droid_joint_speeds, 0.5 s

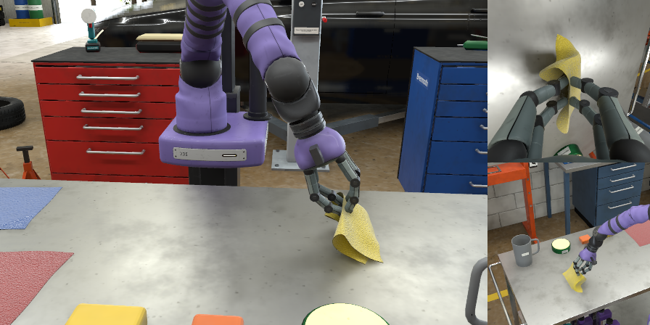R joints -16 39 15 95 23 34 -75, 540 347 918, 4 45 -89, 10 89 45, 0, tips 18 -8 147, 18 9 147, -18 7 147, -18 -9 147. Torso joints 529. Camera 1342 230 1305, -93 -8 -36, -9 100 0

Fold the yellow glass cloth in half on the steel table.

[1.09, 0.25, 0.74, 0.50, 0.43, -0.38, -1.11, 1.00, 0.000, 0.000, 0.000, 0.000, 0.000, 0.000, 0.000, 0.000, 0.000, 0.000, 0.000, 0.000, 0.000]
